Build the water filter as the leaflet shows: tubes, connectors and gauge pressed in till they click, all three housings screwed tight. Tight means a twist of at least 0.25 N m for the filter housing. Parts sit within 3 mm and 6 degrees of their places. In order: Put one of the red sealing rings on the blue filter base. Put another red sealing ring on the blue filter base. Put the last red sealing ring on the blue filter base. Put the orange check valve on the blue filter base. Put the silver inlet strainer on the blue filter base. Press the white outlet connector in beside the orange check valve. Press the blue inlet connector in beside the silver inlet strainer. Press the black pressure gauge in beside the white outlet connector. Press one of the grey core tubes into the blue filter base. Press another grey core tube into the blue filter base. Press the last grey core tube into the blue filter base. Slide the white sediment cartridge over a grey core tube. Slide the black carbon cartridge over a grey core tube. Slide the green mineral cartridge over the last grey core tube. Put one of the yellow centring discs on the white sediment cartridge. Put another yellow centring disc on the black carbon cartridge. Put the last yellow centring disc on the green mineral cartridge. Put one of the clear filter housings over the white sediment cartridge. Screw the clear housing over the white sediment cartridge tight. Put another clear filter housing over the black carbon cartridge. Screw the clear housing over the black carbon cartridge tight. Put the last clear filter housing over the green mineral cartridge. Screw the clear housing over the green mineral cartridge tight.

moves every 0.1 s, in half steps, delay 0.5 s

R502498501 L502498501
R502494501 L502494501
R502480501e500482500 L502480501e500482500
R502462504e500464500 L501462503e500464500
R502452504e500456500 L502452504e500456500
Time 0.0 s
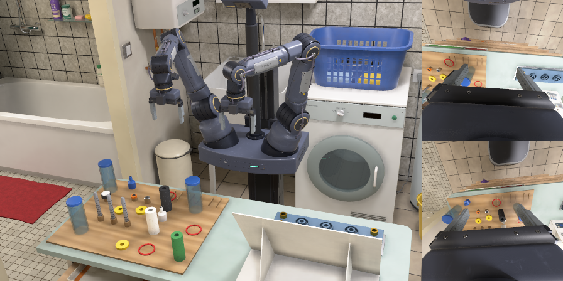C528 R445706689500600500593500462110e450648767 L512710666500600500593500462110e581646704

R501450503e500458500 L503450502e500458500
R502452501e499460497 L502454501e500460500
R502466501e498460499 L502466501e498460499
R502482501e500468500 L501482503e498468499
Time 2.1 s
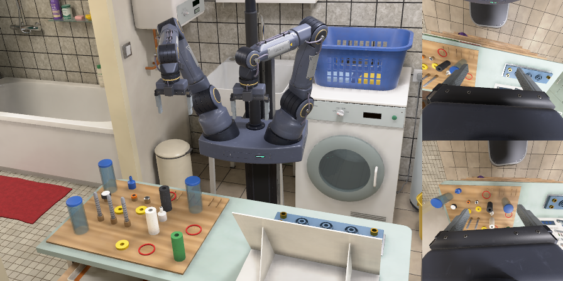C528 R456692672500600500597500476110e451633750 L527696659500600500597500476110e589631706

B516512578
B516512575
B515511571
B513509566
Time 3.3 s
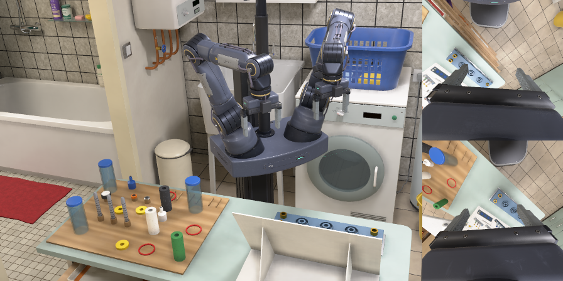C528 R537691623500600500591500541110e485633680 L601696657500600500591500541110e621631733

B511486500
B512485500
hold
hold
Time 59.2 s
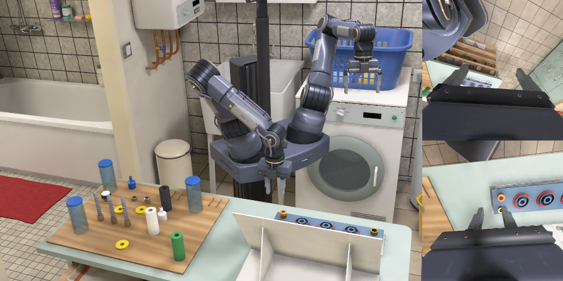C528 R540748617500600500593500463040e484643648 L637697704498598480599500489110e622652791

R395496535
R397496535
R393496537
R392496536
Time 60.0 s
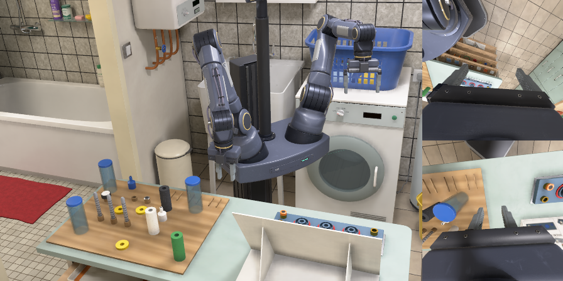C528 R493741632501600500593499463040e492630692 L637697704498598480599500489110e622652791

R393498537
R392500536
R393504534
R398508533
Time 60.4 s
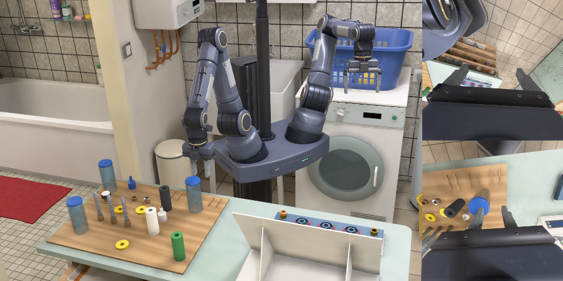C528 R470739640501600499593499463040e494629693 L637697704498598480599500489110e622652791

R400518534
R406532533
R419556528
R433576520e430544436
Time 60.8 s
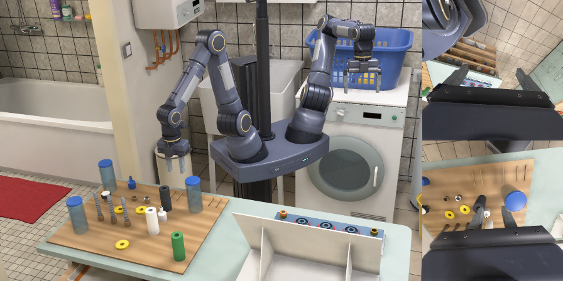C528 R449739647501600499593499463040e492630688 L637697705498598480599500489110e622652791

R457586514
R482584509
R495562504
R499534502
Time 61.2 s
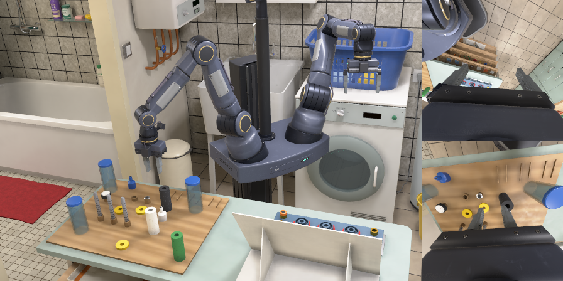C528 R427743654501600500593499463040e482634675 L637697704498598480599500489110e622652791

R502516501
R503508499
hold
hold
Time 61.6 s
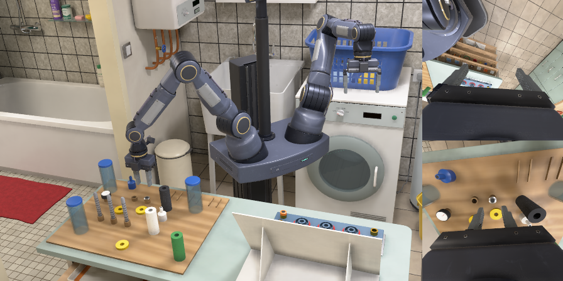C528 R417761658500600500593500463040e468644663 L637697704498598480599500489110e622652791

hold
hold
R503498499
hold
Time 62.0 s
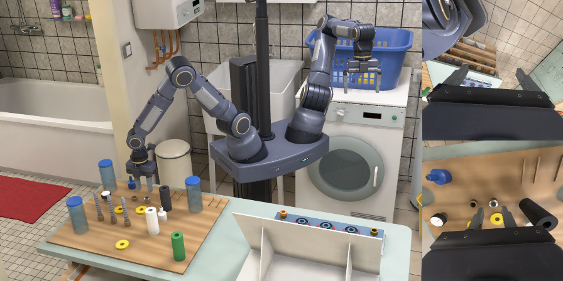C528 R417766658500600500593500463040e465646662 L637697704498598480599500489110e622652791

R503500499
hold
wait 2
R502508501
R501520503
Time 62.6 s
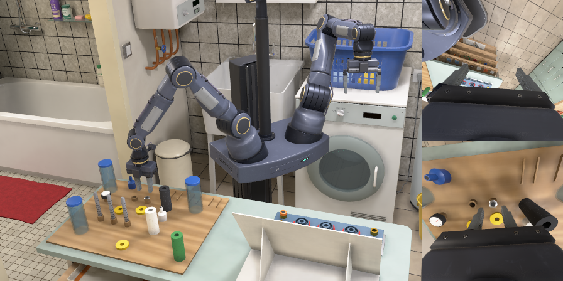C528 R417766658500600500593500463040e465646662 L637697704498598480599500489110e622652791

R502532504
R502540501
R502534501
R500520500
R500508500
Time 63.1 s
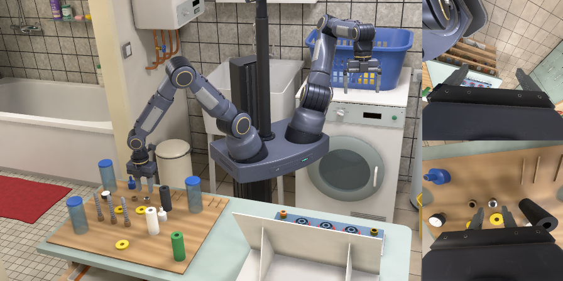C528 R417767658500600500593500463040e465647661 L637697704498598480599500489110e622652791

hold
hold
hold
R502498501500500500474
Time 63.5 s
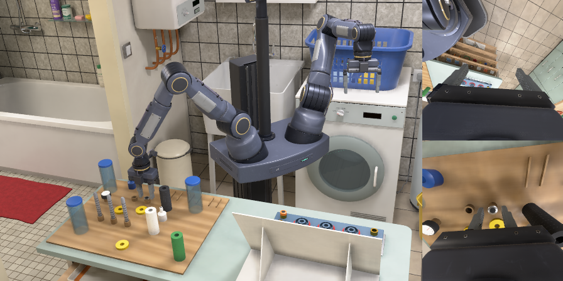C528 R417775658500600500593500463040e460651659 L637697704498598480599500489110e622652791

hold
hold
R500500500
hold
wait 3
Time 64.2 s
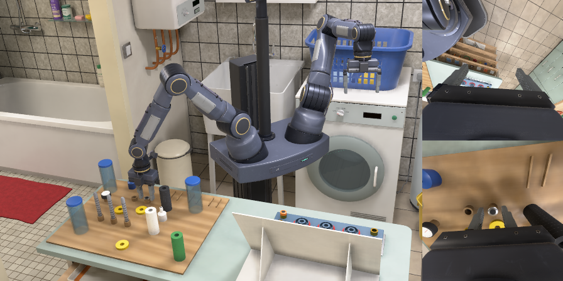C528 R417776658500600500593500463034e460652659 L637697704498598480599500489110e622652791

R500492500
R500476500
R502452501
R506424499
R512406496
R518400495
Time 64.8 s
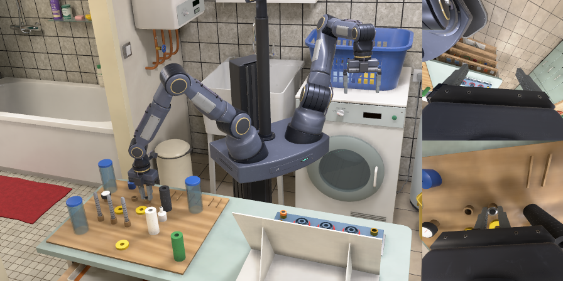C528 R417776658500600500593500463022e460651659 L637697704498598480599500489110e622652791

R527400489
R539400485
R557410480
R573426474
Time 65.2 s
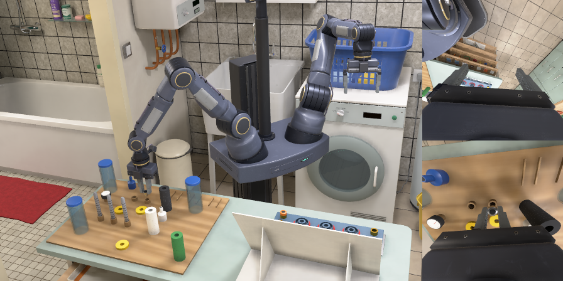C528 R417766658500600500593500463022e466645662 L637697704498598480599500489110e622652791

R586448468
R595472465
R601492464
R601504464
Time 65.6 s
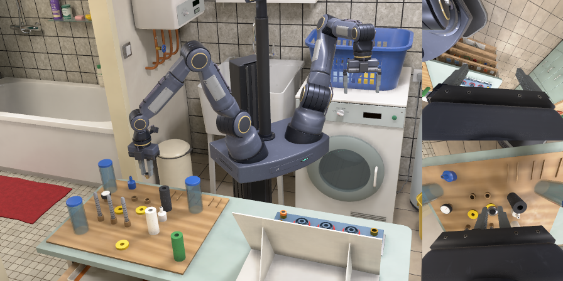C528 R423744656499600500593500463022e481635674 L637697704498598480599500489110e622652791

R600510461
R600514458e508500510
R600514458
R599516460
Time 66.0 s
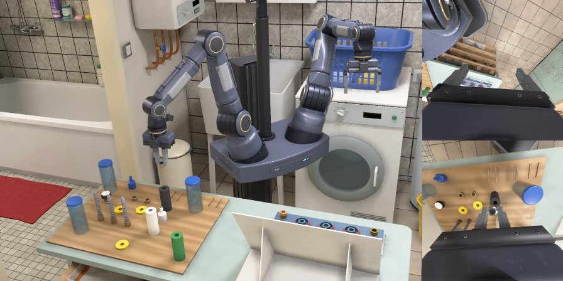C528 R444732648499600500593501463022e494629692 L637697705498598480599500489110e622652791

R599516463
R602514462
R605512462
R604514463
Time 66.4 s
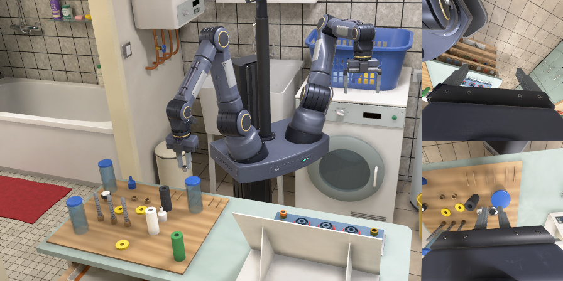C528 R463733641499600500593501463022e496629696 L637697705498598480599500489110e622652791

R605516462
R598514462
R599516463
R598516465
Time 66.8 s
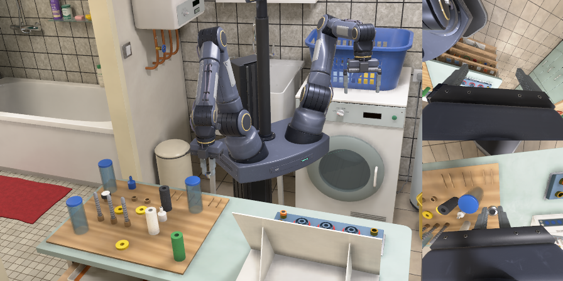C528 R486737633499600500593501463022e493630694 L637697704498598480599500489110e622652791

R601518464
R599518460
R597516459
R597514459
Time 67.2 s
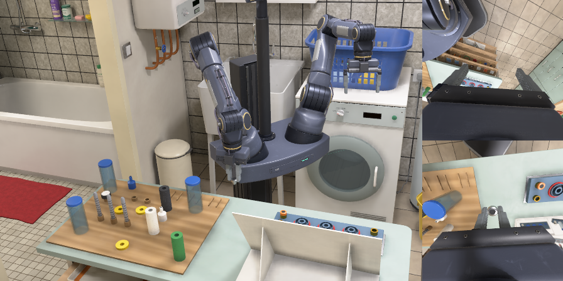C528 R508740625499600500593501463022e485632681 L637697704498598480599500489110e622652791

R599514460e542546408
R598514465e551546416
R602514467e562544429
R598512469e569542440
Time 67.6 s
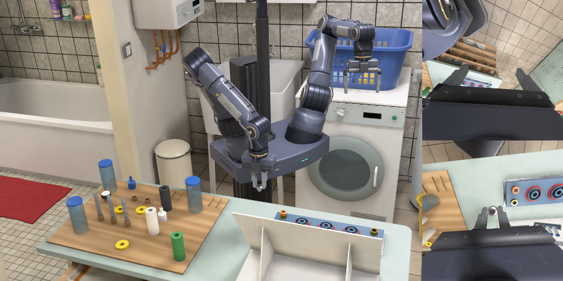C528 R533744615499600500593501463022e483642651 L637697704498598480599500489110e622652791

R598512469
R597510466
R595510465
R595510465
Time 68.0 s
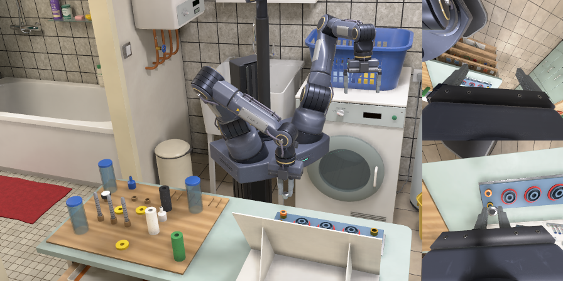C528 R553747608500600500593501463022e491650636 L637697704498598480599500489110e622652791

R597510463
R599512460e588560480
R599516460
R602518460
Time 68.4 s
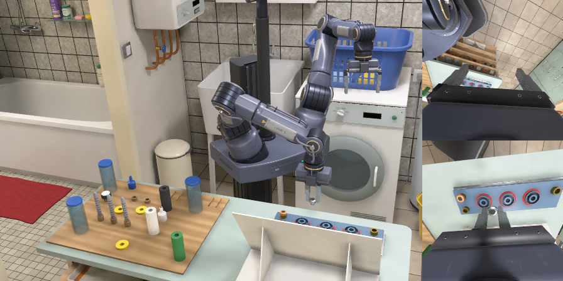C528 R575750600499600500593501463022e507660624 L638697704498598480599500489110e622652791

R594520464
R580526470
R552530480
R524530489
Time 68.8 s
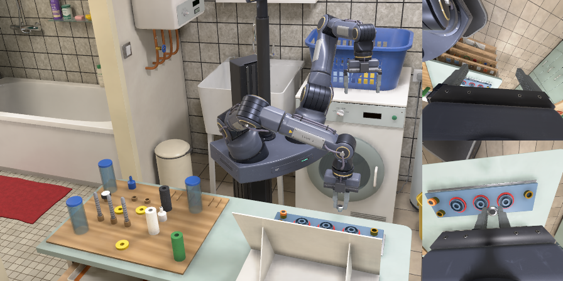C528 R597753592499600501593501463022e527671619 L638697704498598480599500489110e622652792

R505522496
R498510499
R497502501
R497500501
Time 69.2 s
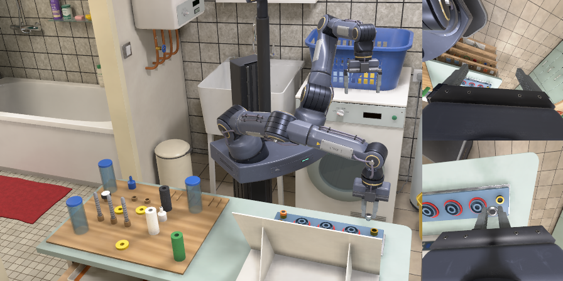C528 R618758584499600501593501463022e550687621 L638697704498598480599500489110e622652792

hold
hold
hold
hold
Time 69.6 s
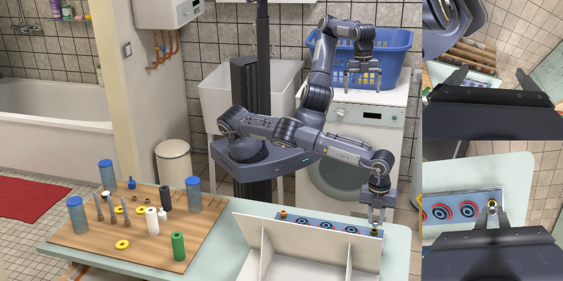C528 R621763583500600500593500463022e554692622 L638697704498598480599500489110e622652792

hold
R494496501
hold
R496498502
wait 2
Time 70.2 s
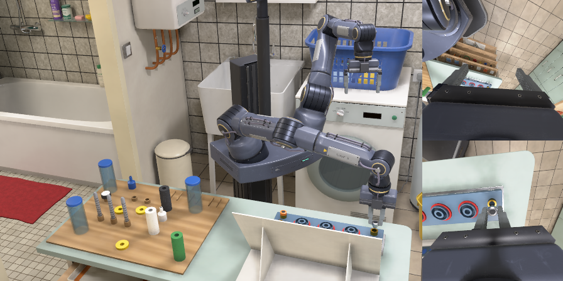C528 R621763583500600500593500463022e554692622 L638697704498598480599500489110e622652792

R498508503
R499518504
R499524504
R499524502
R497522501
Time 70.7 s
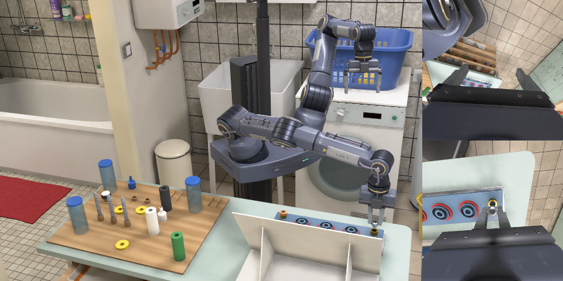C528 R621763583500600500593500463022e554692621 L638697704498598480599500489110e622652792

R497518501
R497510501
hold
hold
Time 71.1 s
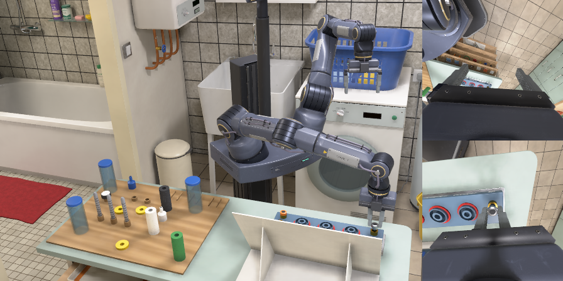C528 R621767584500600500593500463022e554694621 L638697704498598480599500489110e622652792

R500502500500500500518
hold
hold
R497502501
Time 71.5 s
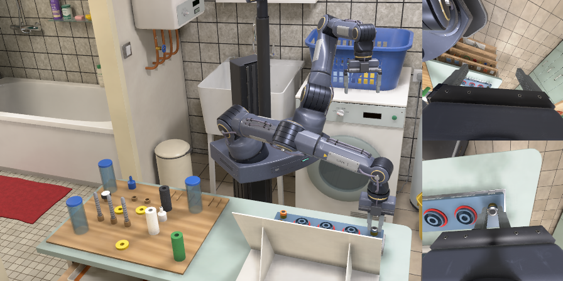C528 R621771584500600500593500463022e554695621 L638697704498598480599500489110e622652792

hold
hold
R499496502
hold
hold
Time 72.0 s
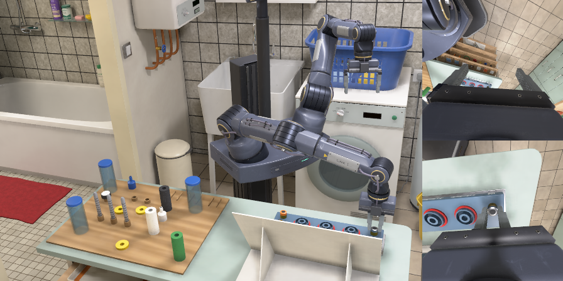C528 R621771584500600500593500463032e555696621 L638697704498598480599500489110e622652791

hold
R499484502
R493466503500500500509
R477448506e468466491
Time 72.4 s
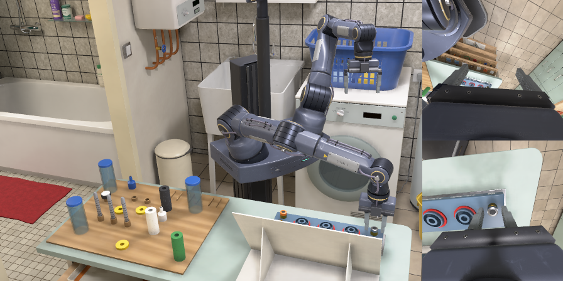C528 R621771583500600500593500463040e555696621 L638697704498598480599500489110e622652792

R453440509e443446484
R428450514
R405468523
R395484528
R395494528
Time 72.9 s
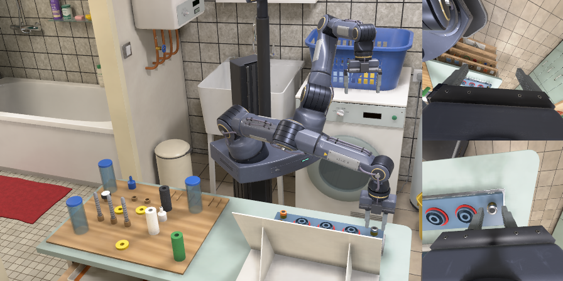C528 R621768584500600500593500463040e554693621 L638697704498598480599500489110e622652792

R396498527e407458503
R398498526
R398498526
R397498528
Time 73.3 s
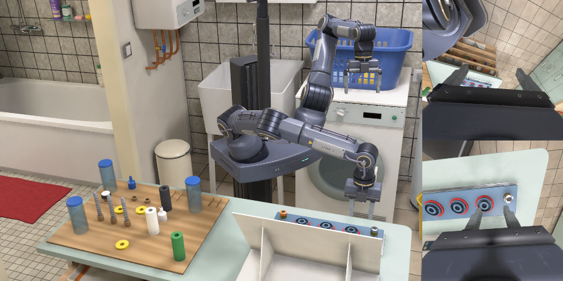C528 R607758587500600500593500463049e537679618 L638697704498598480599500489110e622652792

R395498528
R390498528e416466535
R390498528
R391498526
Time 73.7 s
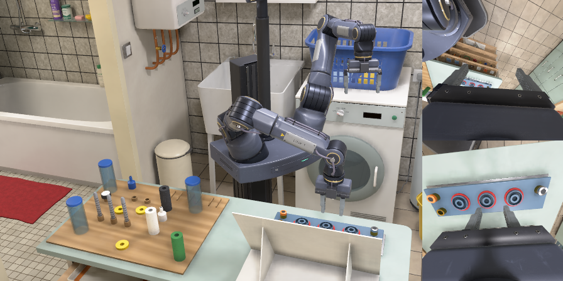C528 R584757592500600500593500463049e516668619 L638697704498598480599500489110e622652792

R396498527
R397498528
R397498528
R395498528e451472563
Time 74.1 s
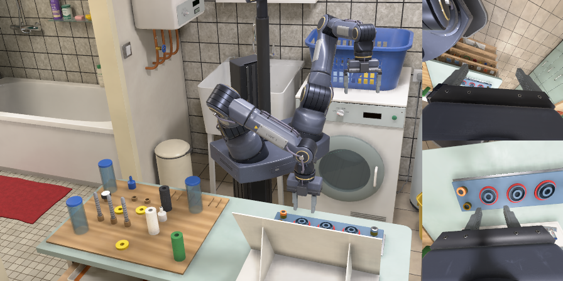C528 R561757598500600500593500463049e498659625 L638697704498598480599500489110e622652791

R395498528
R395498528
R396498527
R395500524
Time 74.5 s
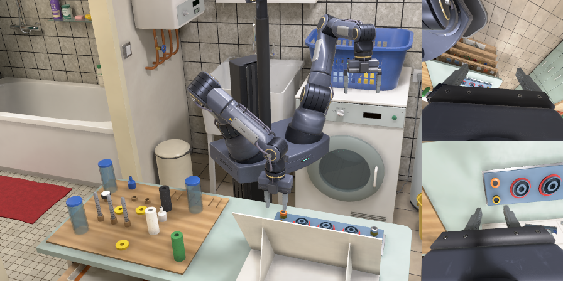C528 R535756604500600500593500463049e482650641 L637697704498598480599500489110e622652791

R395498524
R396498527
R396498527500500500500
R395500528
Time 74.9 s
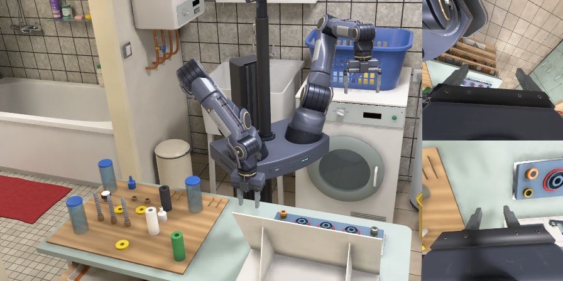C528 R515756609500600500593500463049e475645652 L637697704498598480599500489110e622652791

R396502527
R398502523
R397502525
R396502527
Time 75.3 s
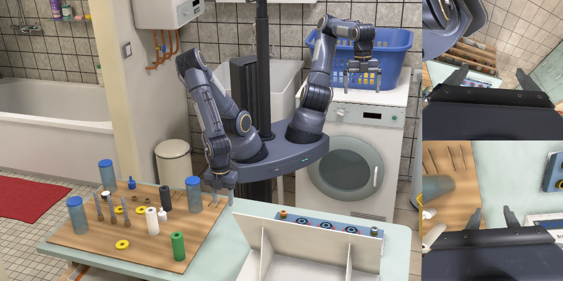C528 R489756616500600500593500463049e475639667 L637697704498598480599500489110e622652791

R397502528
R400502527e472512506
R408512525
R427524519
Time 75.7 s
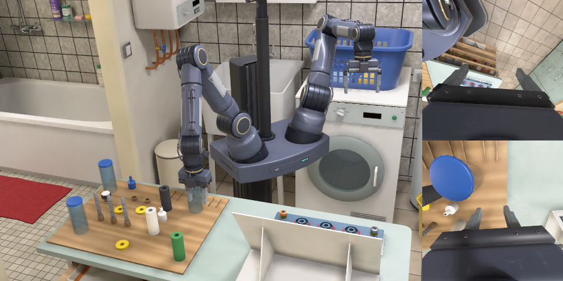C528 R466756621500600500593500463049e474638670 L637697704498598480599500489110e622652791

R460528509
R485526504
R497516501
R501508498
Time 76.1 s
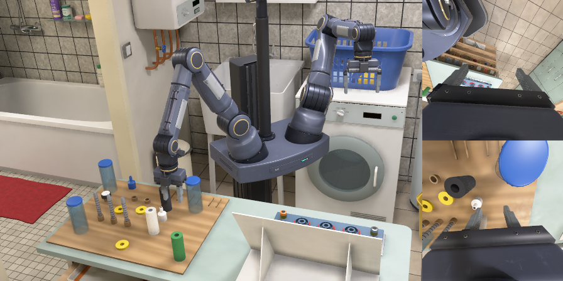C528 R443757627500600500593500463049e468641671 L637697704498598480599500489110e622652791

hold
hold
hold
hold
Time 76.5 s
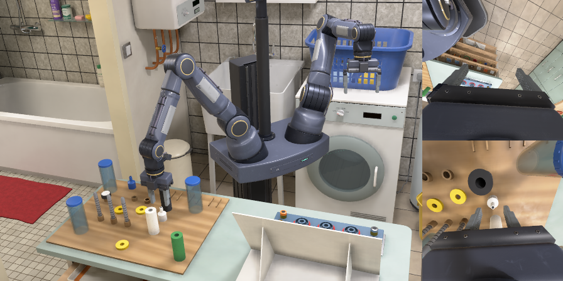C528 R435763629500600500593500463049e463645669 L637697704498598480599500489110e622652791

hold
R504500501
hold
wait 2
R500514500
